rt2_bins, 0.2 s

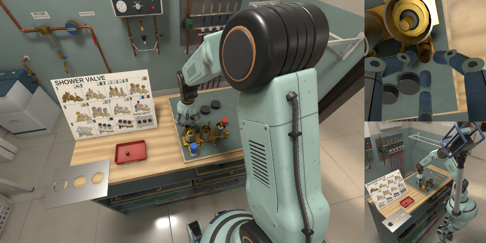R 471 32 87, -1 0 -100, 76 65 -1, 28, tips 0 -22 146, 19 11 146, -19 11 146. Base. Head -17 52. Camera 44 188 669, 59 -18 -78, -30 -96 0

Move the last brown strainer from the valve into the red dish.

0 128 128 116 128 128 128 205 128 128 128 128 128 128 128 128 128 128 128 128 128 128
